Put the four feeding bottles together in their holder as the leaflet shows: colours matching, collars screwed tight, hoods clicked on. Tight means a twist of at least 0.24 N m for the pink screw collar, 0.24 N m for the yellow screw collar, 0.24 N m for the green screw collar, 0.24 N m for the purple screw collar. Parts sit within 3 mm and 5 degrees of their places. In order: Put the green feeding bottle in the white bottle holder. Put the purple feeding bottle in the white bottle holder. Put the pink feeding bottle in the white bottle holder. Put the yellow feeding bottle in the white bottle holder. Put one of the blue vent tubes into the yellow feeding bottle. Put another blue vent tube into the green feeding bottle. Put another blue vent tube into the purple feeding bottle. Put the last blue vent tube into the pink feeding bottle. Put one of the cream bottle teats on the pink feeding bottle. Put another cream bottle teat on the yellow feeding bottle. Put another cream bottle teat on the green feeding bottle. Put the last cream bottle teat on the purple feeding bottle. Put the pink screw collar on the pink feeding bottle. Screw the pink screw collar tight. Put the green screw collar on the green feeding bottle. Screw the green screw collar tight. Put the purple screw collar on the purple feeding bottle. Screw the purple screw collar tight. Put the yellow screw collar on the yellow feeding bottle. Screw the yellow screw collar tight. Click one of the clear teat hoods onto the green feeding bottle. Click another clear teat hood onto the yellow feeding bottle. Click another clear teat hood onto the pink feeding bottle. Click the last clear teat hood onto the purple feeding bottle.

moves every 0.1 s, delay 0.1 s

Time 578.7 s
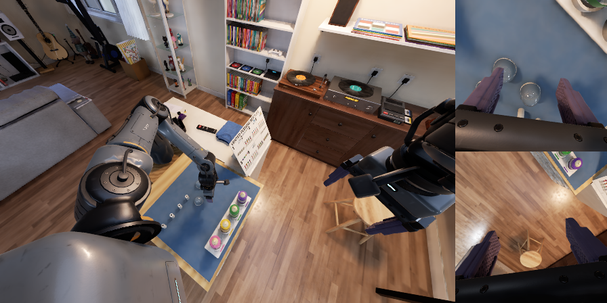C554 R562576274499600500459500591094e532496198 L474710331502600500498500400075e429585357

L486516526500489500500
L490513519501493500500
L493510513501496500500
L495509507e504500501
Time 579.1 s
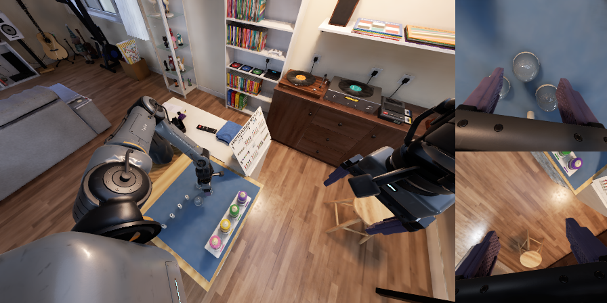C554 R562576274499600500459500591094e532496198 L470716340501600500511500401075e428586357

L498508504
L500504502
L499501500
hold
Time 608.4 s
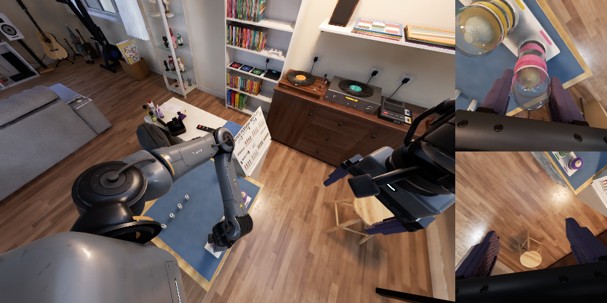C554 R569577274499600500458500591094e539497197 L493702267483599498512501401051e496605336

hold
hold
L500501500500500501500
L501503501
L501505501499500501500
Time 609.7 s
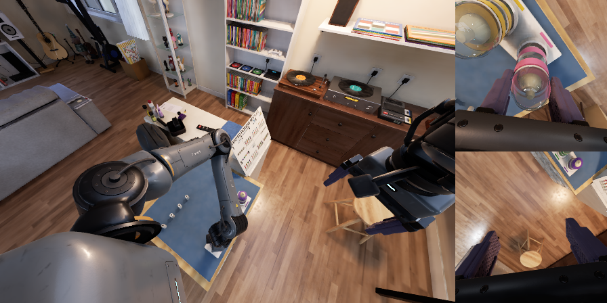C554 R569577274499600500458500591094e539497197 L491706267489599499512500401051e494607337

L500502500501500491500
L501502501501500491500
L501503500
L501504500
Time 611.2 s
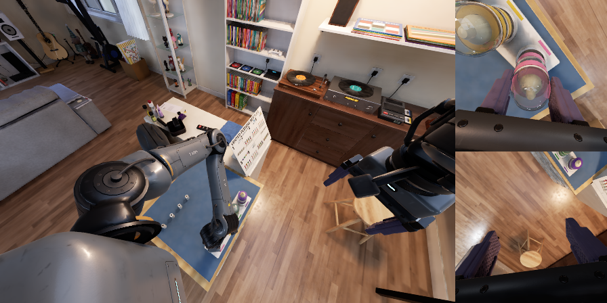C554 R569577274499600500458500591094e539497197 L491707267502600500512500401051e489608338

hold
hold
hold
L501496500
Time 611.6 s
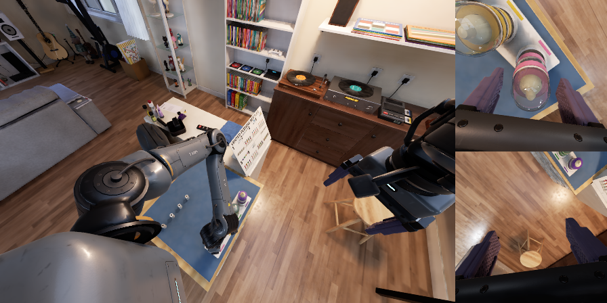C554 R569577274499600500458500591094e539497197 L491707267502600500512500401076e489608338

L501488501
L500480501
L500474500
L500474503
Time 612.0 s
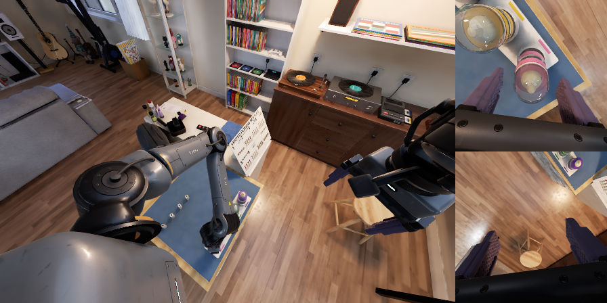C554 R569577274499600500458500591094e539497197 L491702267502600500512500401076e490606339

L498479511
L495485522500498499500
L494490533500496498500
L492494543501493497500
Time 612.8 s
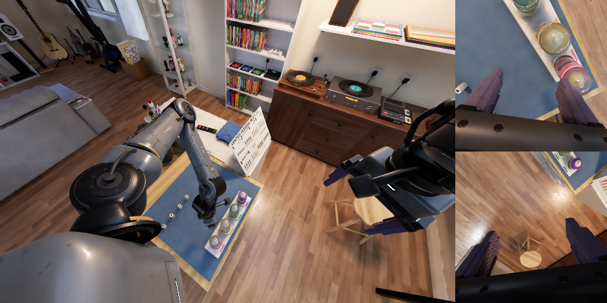C554 R569577274499600500458500591094e539498197 L487691293508600502526500403076e456588356

L492504552502489494500
L492506553502488494500
L494507553502488494500
L494508552503488495500
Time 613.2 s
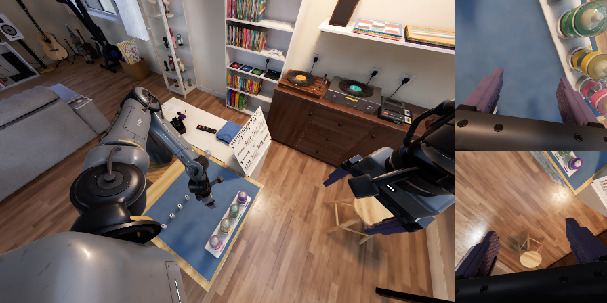C554 R569578274499600500458500591094e539498197 L483694319516598507544500410076e425576354

L492508552503488495500
L492508553504487495500
L491510553504487495500
L492512551504488495500
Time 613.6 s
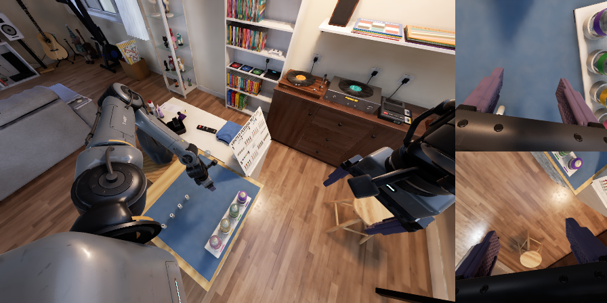C554 R568578274499600500458500591094e539498197 L480697340520597515559500419076e418573352

L491511552504488495500
L491511551504487495500
L491511551505488496500
L492512551505488496500
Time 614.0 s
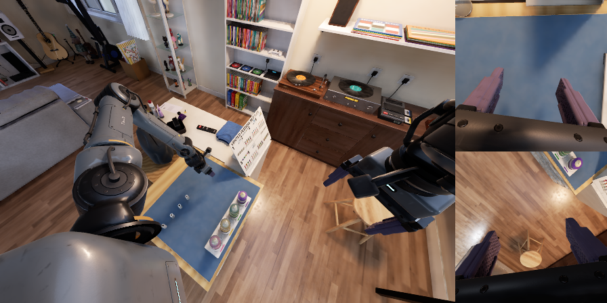C554 R569578274499600500458500591094e539498197 L476702364524594525573499432076e417573351

L492513552505488496500
L492514552505489497500
L492514551505490498500
L492515550504490498500
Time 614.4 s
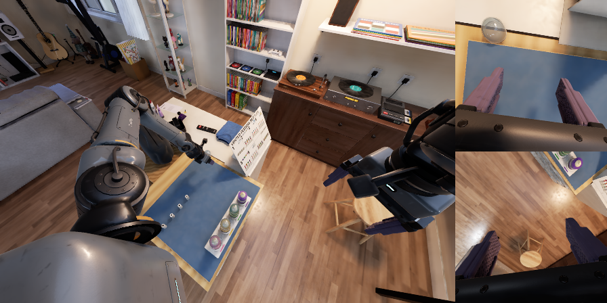C554 R569578274499600500458500591094e539498197 L472708387523591535584500446076e423577353

L492515547504491498500
L493515541504492498500
L495515534503494499500
L496513526502496500500
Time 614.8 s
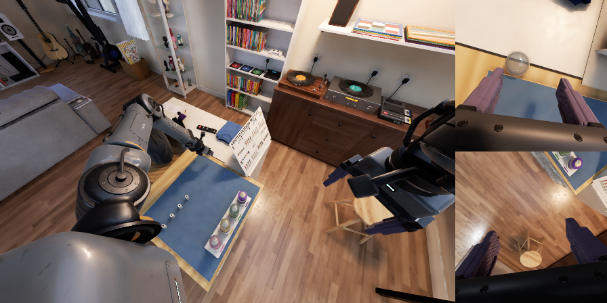C554 R569578274499600500458500591094e539498197 L469715408521588544591499458076e432585355

L497511518
L498509511
L499508506500500500500
L500506503
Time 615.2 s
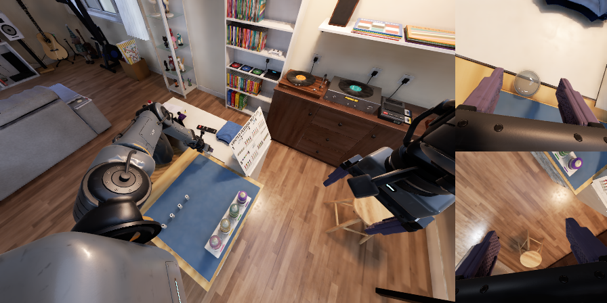C554 R569578274499600500458500591094e539498197 L467720416519587546592500461076e438593354

L500503500
hold
L500500500
hold
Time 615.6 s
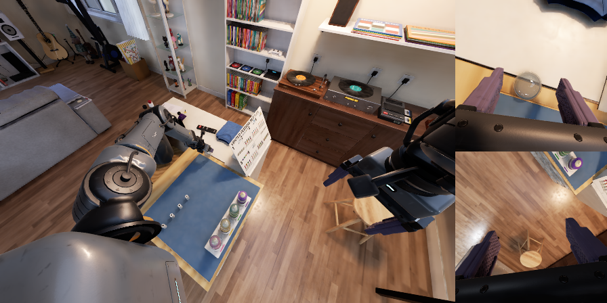C554 R569578274499600500458500591094e539498197 L467722417519587546592500461076e439594353

L500501499499500500500
L500503499496500500500
L499507498495500500500
L500511498495500501500
L500515498
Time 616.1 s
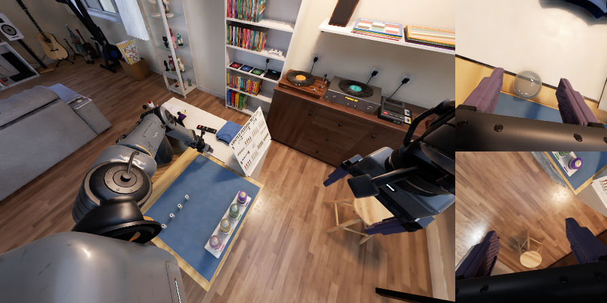C554 R569578274499600500458500591094e539498197 L467723417520589542592498461076e440596353

L501518499499500500500
L500518499
L500515500
L500511500
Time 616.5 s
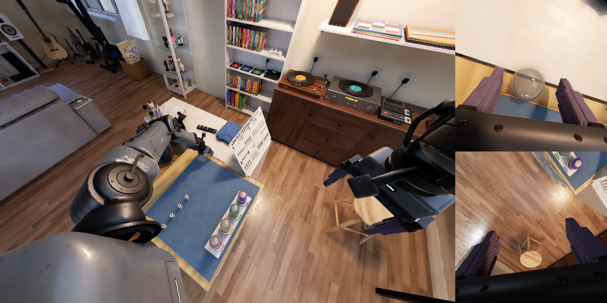C554 R569578274499600499458500591094e539497197 L467731416519590539592497461076e445604350

L500507500500500500500
L500504501
hold
L500501500
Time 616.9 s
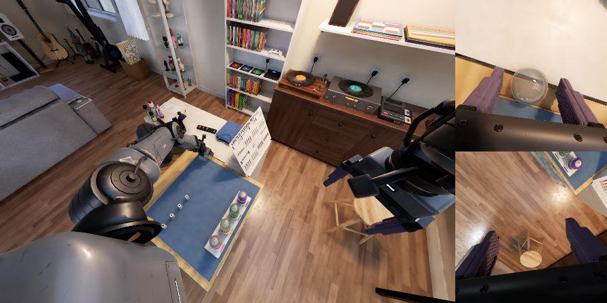C554 R569578274499600500458500591094e539498197 L467734416519590539592497461076e447609348

hold
hold
L500500500500500500466
hold
hold
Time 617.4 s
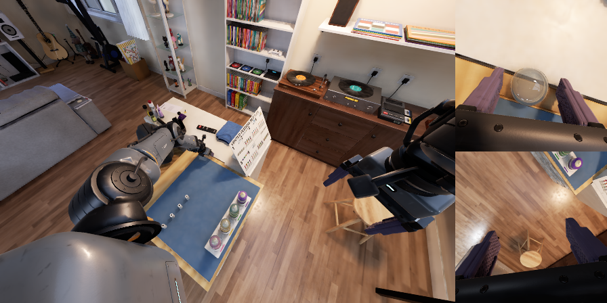C554 R569578274499600500458500591094e539498197 L467735416519590539592497461069e447609348

hold
hold
hold
L500496500
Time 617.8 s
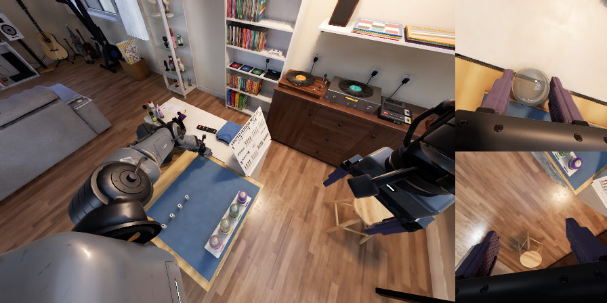C554 R569578274499600500458500591094e539498197 L467735416519590539592497461051e447609348

L500487501
L501477500
L503469495
L508465487
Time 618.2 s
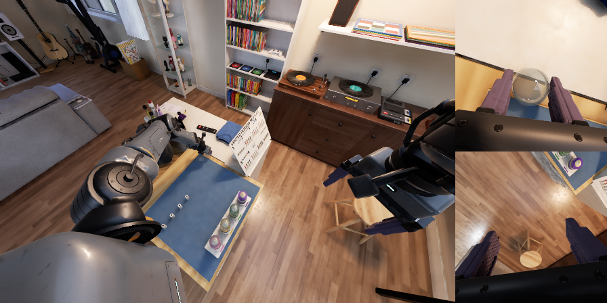C554 R569578274499600500458500591094e539498197 L468727416519590539592497461051e444602351

L515464477499500501500
L521466469498500501500
L524469465498500501500
L525473463498500501500
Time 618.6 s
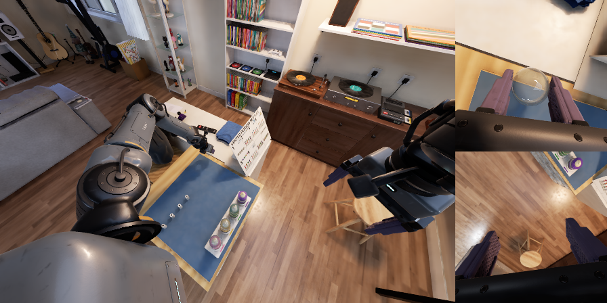C554 R569578274499600500458500591094e539498197 L475712405518591538592498462051e433585355

L527477460498500501500
L528480458498500501500
L529482458498500501500
L530484459498500501500
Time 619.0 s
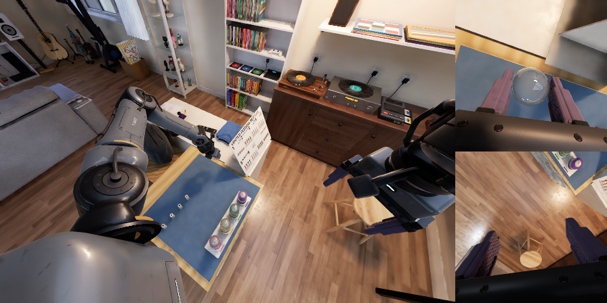C554 R569578274499600500458500591094e539498197 L487701387517592536592498462051e428578355

L531486458498500501500e515500504
L530487457498500502500
L529487458498500502500
L527490458
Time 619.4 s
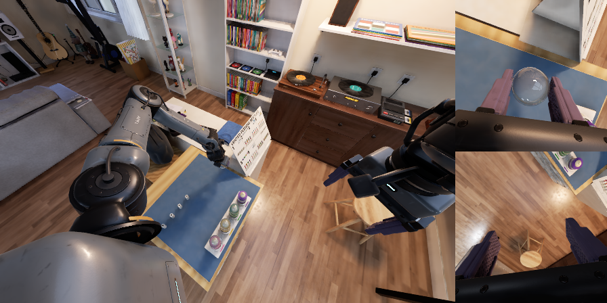C554 R569577274499600500458500591094e539497197 L500694369515593533592499461051e433578356

L528491458498500501500
L529491458498500501500
L530491458498500501500e541507501
L529493457
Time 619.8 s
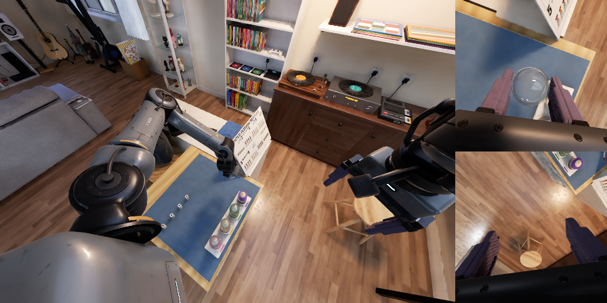C554 R569577274499600499458500591094e539497197 L513690350514594531592499462051e445581358

L528497457499500501500
L524502460499500502500
L521505468499500501500
L516510478
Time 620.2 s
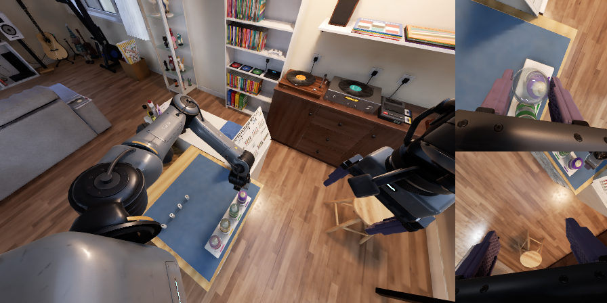C554 R569577274499600499458500591094e539497197 L525689332513595529592500461051e465586356

L509517488
L504520494
L500518498
L499514500e502504498
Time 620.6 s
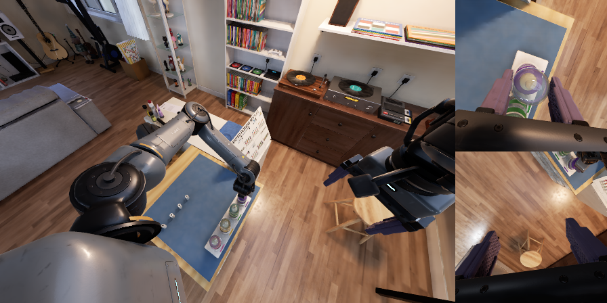C554 R569577274499600499458500591094e539497197 L528697327512595529592500462051e473591353

L500510500e503501499
L501506500
hold
hold
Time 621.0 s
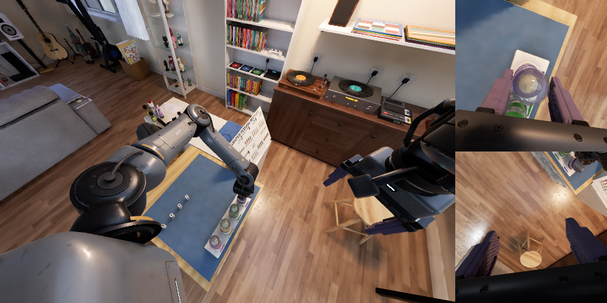C554 R569578274499600500458500591094e539497197 L528701327512595529592500461051e474593352

hold
L500501501
L500503501
L499505501
L499506500
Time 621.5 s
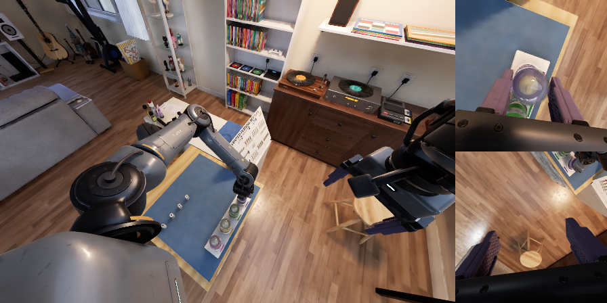C554 R569577274499600500458500591094e539497197 L528702328512595529592500462051e474593352

L499506499
L499504498
L499502498501500500500
L499501497504500499500
